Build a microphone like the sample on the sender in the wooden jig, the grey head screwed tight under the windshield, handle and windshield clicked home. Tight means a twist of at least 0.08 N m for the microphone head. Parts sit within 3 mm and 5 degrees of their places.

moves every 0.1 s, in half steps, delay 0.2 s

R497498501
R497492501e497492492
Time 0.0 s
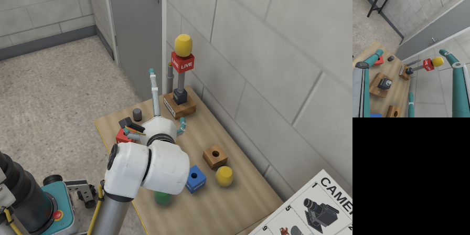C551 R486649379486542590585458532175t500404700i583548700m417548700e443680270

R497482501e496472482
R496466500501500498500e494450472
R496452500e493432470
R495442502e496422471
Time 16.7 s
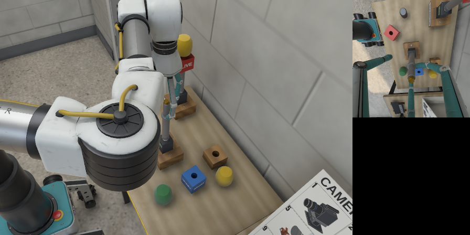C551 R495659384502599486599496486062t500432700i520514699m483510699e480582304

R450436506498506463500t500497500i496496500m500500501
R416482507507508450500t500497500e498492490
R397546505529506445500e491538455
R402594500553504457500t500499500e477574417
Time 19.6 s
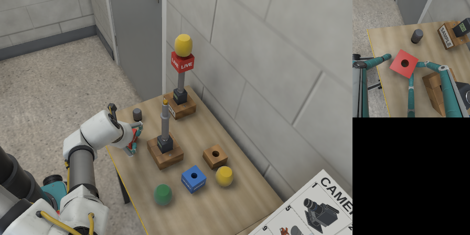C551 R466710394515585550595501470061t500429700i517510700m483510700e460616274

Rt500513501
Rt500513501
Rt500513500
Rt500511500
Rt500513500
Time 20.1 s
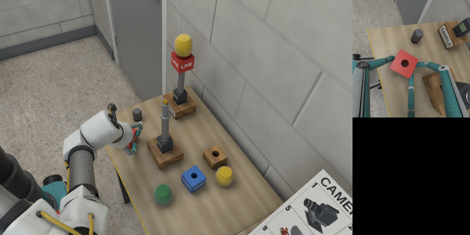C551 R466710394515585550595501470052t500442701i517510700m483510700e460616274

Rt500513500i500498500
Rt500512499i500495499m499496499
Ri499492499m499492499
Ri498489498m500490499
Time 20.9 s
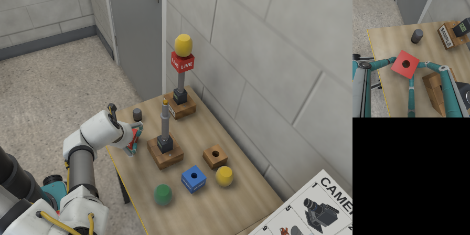C551 R466710394515585550595501470050t500447700i517511699m483511699e460616274

R497464501
R497438501500502500500
R499418502498506499500
R500390504498514499500e511456487
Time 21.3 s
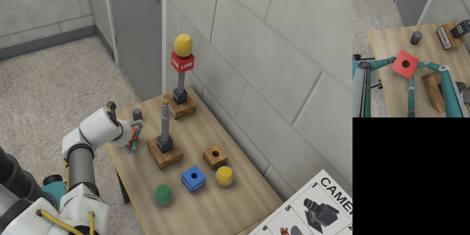C551 R466705394515585550595501469050t500447700i517511699m482510699e461613273

R503372508500524500500e514454494
R517358515500534500500e522452509
R530354524500542500500e531456531
R548356538498546499500e543454553
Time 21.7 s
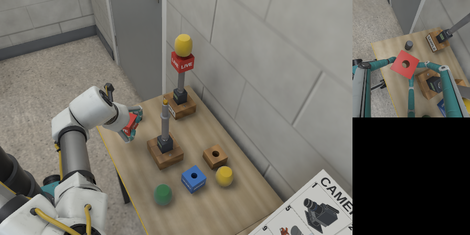C551 R468685395521585548591501458050t500446700i517511699m482510699e464605273

R564364546498548499500
R578370546498548499500
R583374535498548499500
R578378501500548500500e524438532
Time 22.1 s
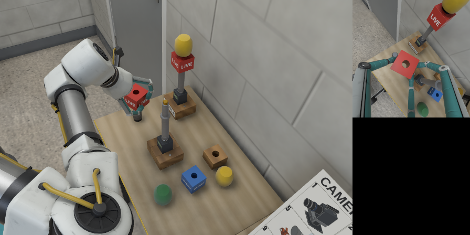C551 R480661402534585539575501434050t500446700i517511699m482510699e472598284

R564384461500546500500e508434493
R545400419500538500500e487442445
R527422397498528499500e472454417
R516456396498516499500
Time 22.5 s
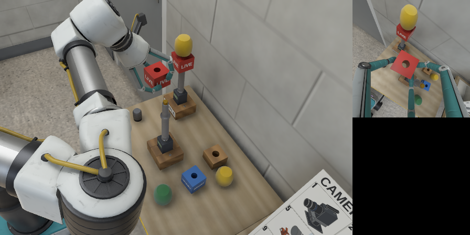C551 R493640397543586528554501416050t500446700i517510699m482510699e474587286

R510482413
R508508444
R504520473
R501520494
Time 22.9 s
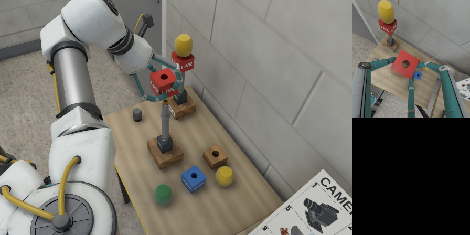C551 R496636380545586525548500412050t500446700i517510699m482510699e468584272

hold
hold
hold
hold
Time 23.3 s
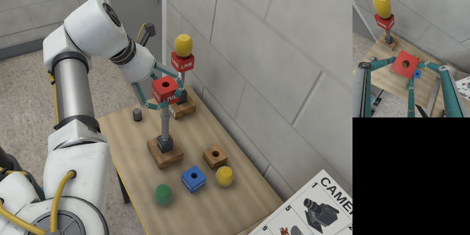C551 R497638379545586525548500412050t500446700i517510699m482510699e467585271

R497500501
R497502501503500499500
R497504501
R497506501
R497508501
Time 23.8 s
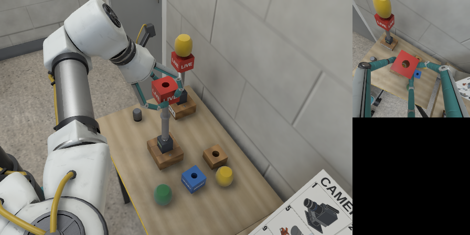C551 R497639379545585526548501412050t500446700i517510699m482510699e467585270

R499510502
R497510501
R497510501
R496510503
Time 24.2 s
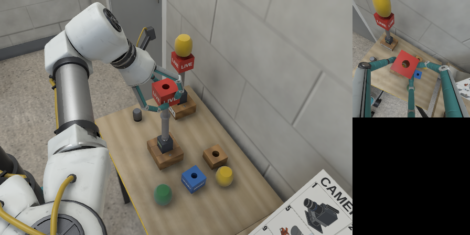C551 R497641379545585526548501412050t500446700i517510699m482510699e467587270

R496512503
R496512503
R497510501
R497510501
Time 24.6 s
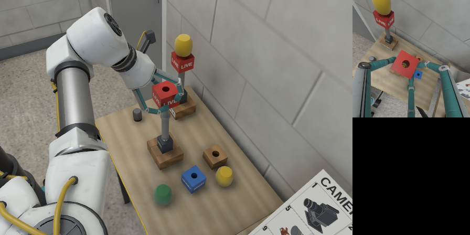C551 R497644379545585526548501412050t500446700i517510699m482510699e467588270

R497510501
R497512501
R497510501
R497510501
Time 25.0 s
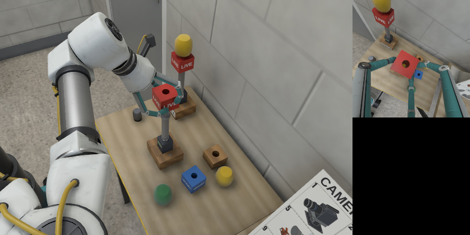C551 R497646379545585526548501412050t500446700i517510699m483510699e466589270

R497510501
R497512501
R497512501
R496512503
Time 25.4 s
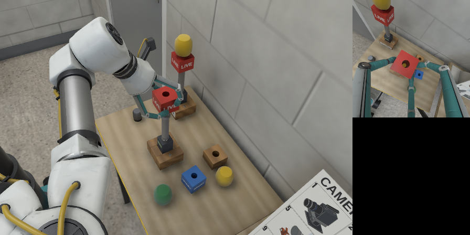C551 R497648379545585526548501412050t500446700i517510699m483510699e466590270

R496510503
R496512503
R497510501e494498486
R497510501
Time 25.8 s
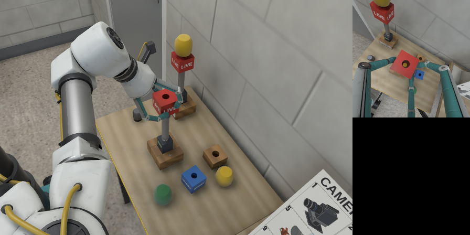C551 R497651379545585526548501412050t500446700i517510699m483510699e466591270

R497508501
R496512500
R497512501
R497512501
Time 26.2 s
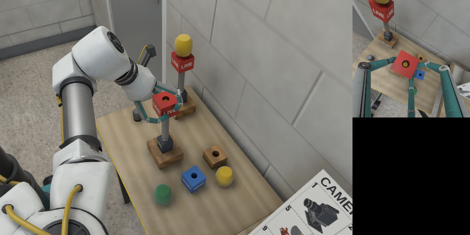C551 R497653379545585526548501412050t500446700i516510699m483510699e466592270

R497510501
R496510503
R496510503
R497512501
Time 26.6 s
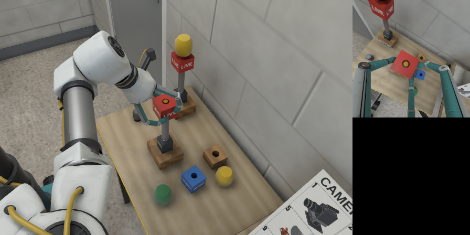C551 R497655379545585526548501412050t500446700i516510699m483510699e466593270

R497512501
R497508501
hold
R497504501500500500500
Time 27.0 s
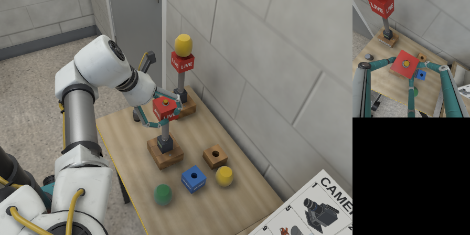C551 R497657379546585526548501412050t500446700i517510699m483510699e465594270

hold
hold
Rt500489500i506504500m494504500
R497504501t500487499
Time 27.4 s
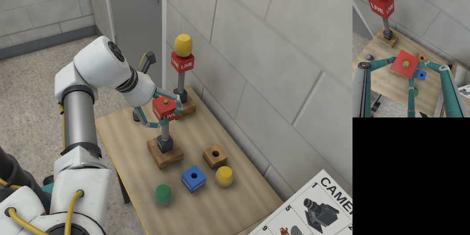C551 R497657379546585527548502412050t500446700i517510699m483510699e465594270

Rt500487499i506504499m494503499
Rt500491500i507504500m493504500
Ri508504501m492505501
Rm493504501
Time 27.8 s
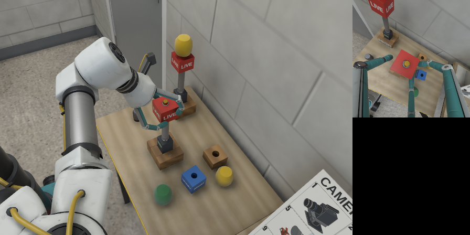C551 R497658379545585526548501412070t500431700i524515698m476514698e465594270

hold
Rt500500499
hold
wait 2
R494476499
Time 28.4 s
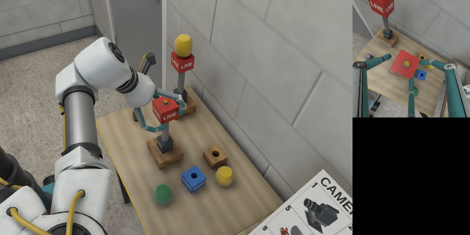C551 R497658379545585526548501412082t500429699i530518699m469518699e465594270

R488450496500498500500
R482416496496490500500e499454488
R478394500488478501500e504438491
R465390525475454501500
R453402555464430500500
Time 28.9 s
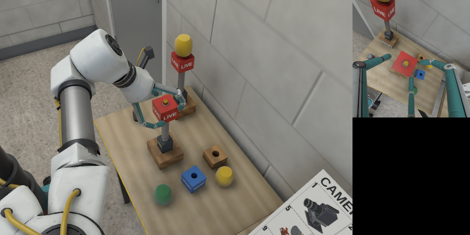C551 R495649378545585527551500414082t500429699i530518699m469518699e466588269

R445438587457414501500
R444476604455408500500
R445514609457404501500e547472624
R447540606461402503500
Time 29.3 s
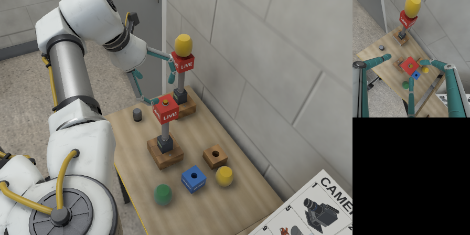C551 R487634388534591524581485444082t500429699i530518699m469518699e474578284

R454560598465402503500
R455576589467402504500
R463588580469400505500
R465594574472400506500e507526597
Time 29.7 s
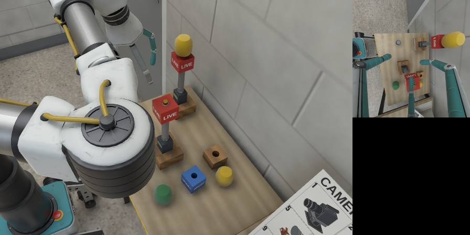C551 R477642406520596517598479504082t500429699i530518699m469518699e480578306

R471602564473400509500
R475610555475400510500
R480624544479406510500
R485634535484420510500
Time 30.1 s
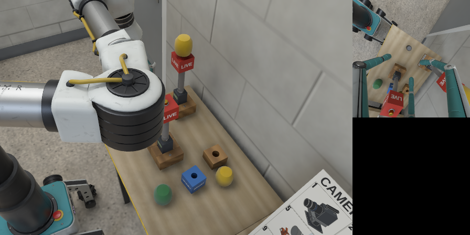C551 R471660418507599508577490562082t500429699i530518699m469518699e481583325

R488630523490446506500e487560549
R491614513496470503500e488554530
R493588505
R495562502
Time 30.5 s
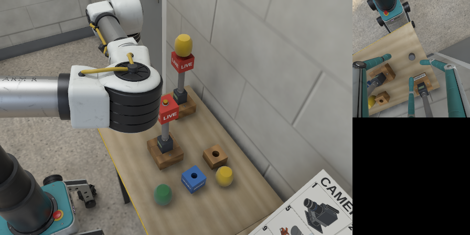C551 R468683423499600499543501590082t500429699i530518699m469518699e479593335

R497534501
R497514501
hold
hold
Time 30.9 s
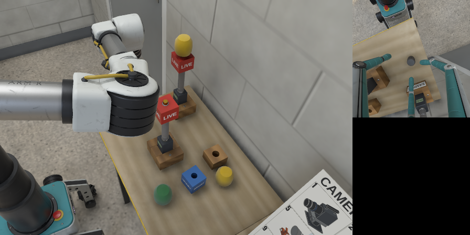C551 R468694424499600500540501591082t500429699i530518699m469518699e478598336

hold
R498514499t500506500i497498500m503498500
R498532499t500512500
R497552501t500513500
R497560501t500513500
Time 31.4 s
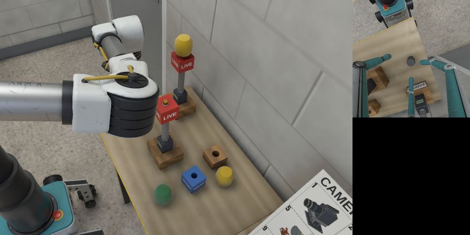C551 R468696423500600500541500591077t500433699i529517699m470517699e477599336

R497560501t500513500
R497556501t500512500
R497544501t500512500e493520505
R497532501t500512500
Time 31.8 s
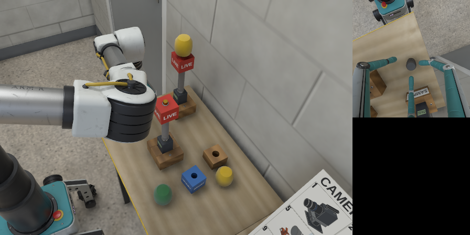C551 R468706423499600500541501591063t500451699i527516699m472516699e475606337

R499516502t500512500
Rt500502500i496497499m505497500
Rt500504499i490494498m511494498
Rt500501500i499500500m500500501
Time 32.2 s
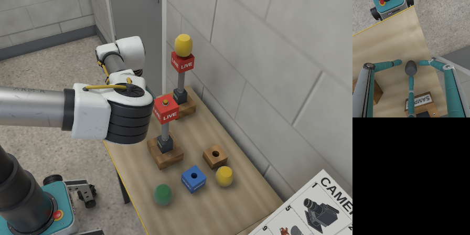C551 R468712423500600500541500591053t500466699i527516699m472516699e474607338

Rt500507499i498499499m502499499
Rt500501500i500500501m500500501
Rt500505501m503498501
Rt500509501i498499501m502498501
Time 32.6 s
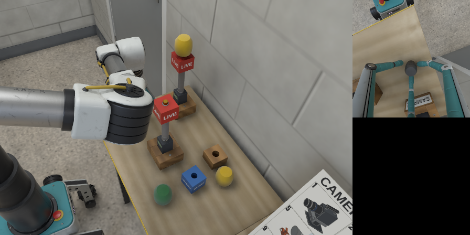C551 R468712424500600500541500591042t500470699i522513698m477514699e474607338

Rt500511500i497498500m504498500
Rt500505500i496498501m504497500
Ri500500501m501500500
Rt500504498i495497498m505497498
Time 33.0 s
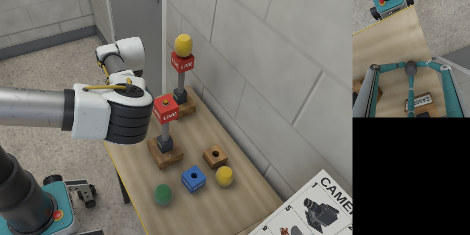C551 R468712423500600500541500591032t500479699i520512699m481511699e474607338

Rt500508497i490494496m509495496
R497496501m509495497
R497484501t500508499i490494497m509495498
R497466501
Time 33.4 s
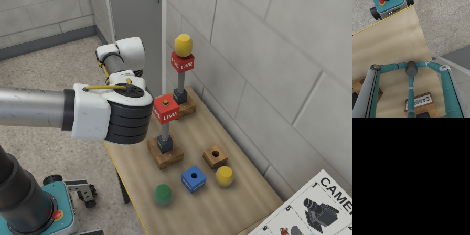C551 R468712423500600500541500591029t500480698i519511699m482510699e475607338

R498440499500494500500m509495497
R499420497500482500500t500507498i490493497
R502404492500458500500
R506396487500434500500m510494497e521426481
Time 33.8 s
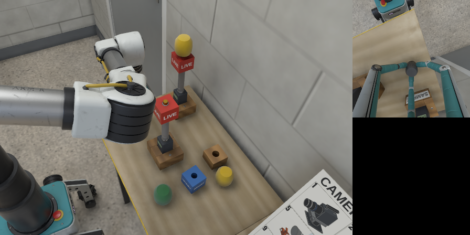C551 R468703423500600500537500593028t500480699i519511699m483510699e476603336

R511398483498416499500t500509497i488492495m511494496
R513404479498406499500t500510497i486492495m512493496
R514412476497402501500
R516414472497400501500
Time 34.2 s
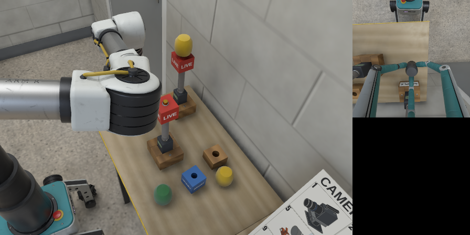C551 R470686421501600500492500600028t500481699i519511699m483510699e480590332

R517416470497400501500e507440463
R518416469500400500500e505442458
R521416466500400500500e504446457
R522418464500398500500e501450458
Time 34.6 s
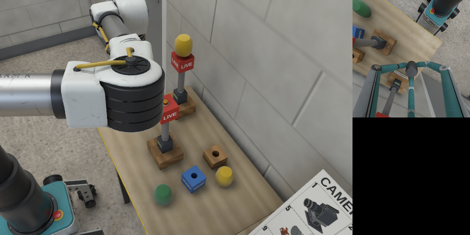C551 R474671415500600500436500577028t500481699i519511699m483510699e481580326

R523420462498398499500
R523422462498398499500
R523426458498400499500
R527426455497400501500
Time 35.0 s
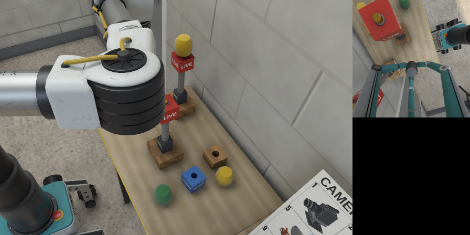C551 R478657409500600500403500525028t500481699i519511699m483510699e481571318

R529428452497400501500
R533430447500400500500e491472446
R541432436500410500500e487476431
R549438424500422500500e484478425
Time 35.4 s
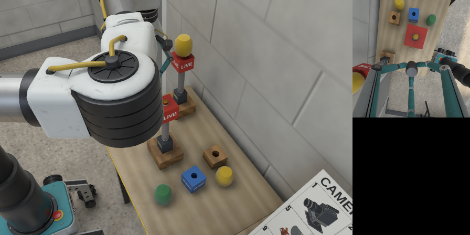C551 R484645400500600500406500465028t500481699i519511699m483510699e480566309

R547456423498448499500
R543480432
R527506455
R514520476500498500500
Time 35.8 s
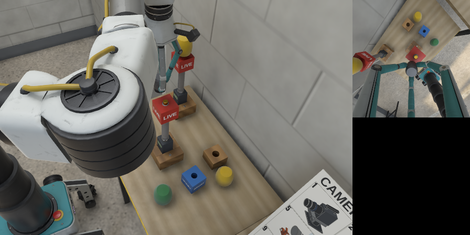C551 R492637387500600500425500434028t500481699i519511699m483510699e477564296

R504520493
hold
R497500501498500499500
hold
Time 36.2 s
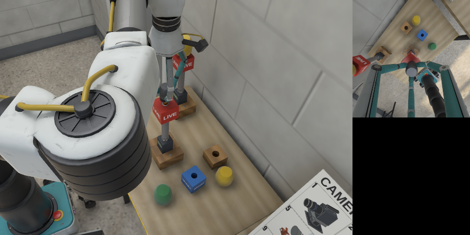C551 R495640384500600500425500433028t500481699i519511699m483510699e477566294

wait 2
R496498503
R498500504
R497504505
R497506505
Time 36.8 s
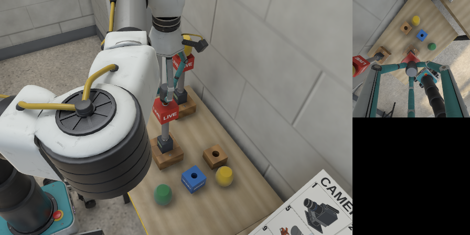C551 R495640384500600500425500433028t500481699i519511699m483510699e477566294

R496506504
R496506503
R495508502i486491495m513494496
R496508500
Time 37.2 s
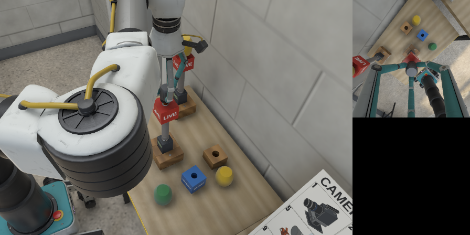C551 R495642384500600500425500433028t500481699i519511699m483510699e477566295

R496510500
R497508501
R497508501
R497508501
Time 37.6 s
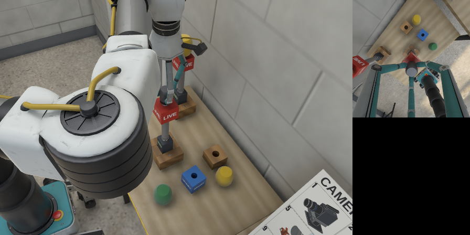C551 R494644384500600500425500433028t500481699i519511699m483511699e477567295

R497506501
hold
R497498501
hold
